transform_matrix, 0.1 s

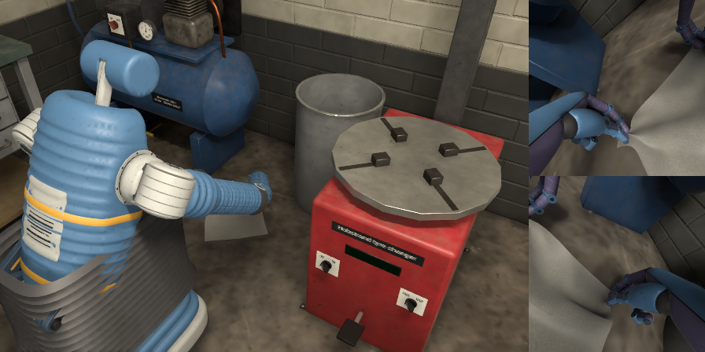R 922 42 33, -5 -5 -100, 79 61 -7, 0, tips 21 58 141, 24 74 144, 6 72 143, -9 31 71. L 796 239 38, -6 -4 -100, -86 -51 7, 0, tips 11 -37 144, 22 -47 141, 2 -49 142, -9 -36 58. Camera -513 -952 1584, 66 43 -62, 54 -84 -1
right matrix: -0.615 0.787 -0.052 0.922 0.788 0.613 -0.048 0.042 -0.005 -0.071 -0.997 0.033; gripper: 0.000; thumb: 0.021 0.058 0.141; index: 0.024 0.074 0.144; middle: 0.006 0.072 0.143; ring: -0.009 0.031 0.071
left matrix: 0.511 -0.857 -0.059 0.796 -0.859 -0.510 -0.037 0.239 0.002 0.069 -0.998 0.038; gripper: 0.000; thumb: 0.011 -0.037 0.144; index: 0.022 -0.047 0.141; middle: 0.002 -0.049 0.142; ring: -0.009 -0.036 0.058

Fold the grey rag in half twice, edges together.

right matrix: -0.615 0.787 -0.057 0.917 0.789 0.613 -0.046 0.039 -0.001 -0.074 -0.997 0.045; thumb: 0.021 0.059 0.142; index: 0.025 0.074 0.144; middle: 0.006 0.073 0.143
left matrix: 0.511 -0.857 -0.061 0.789 -0.859 -0.510 -0.036 0.236 0.000 0.071 -0.997 0.047; thumb: 0.018 -0.079 0.133; index: 0.018 -0.030 0.132; middle: 0.005 -0.031 0.131
